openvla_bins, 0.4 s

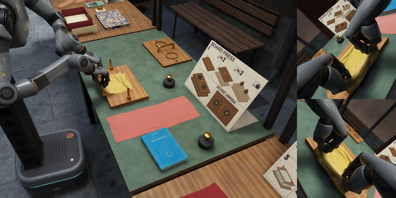R -259 -82 1342, 1 76 65, 72 -46 52, 0, tips 17 43 122, 24 55 125, 6 54 124, -13 48 120. L -305 -151 1423, 0 76 65, -100 5 -5, 0, tips 16 -45 121, 24 -56 125, 6 -55 124, -13 -49 121. Base. Camera 899, -1 -76 -65

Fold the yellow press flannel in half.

116 146 137 128 128 128 0 128 128 128 128 128 128 128 128 128 128 128 128 116 146 136 128 128 128 0 128 128 128 128 128 128 128 128 128 128 128 128 128 128 128
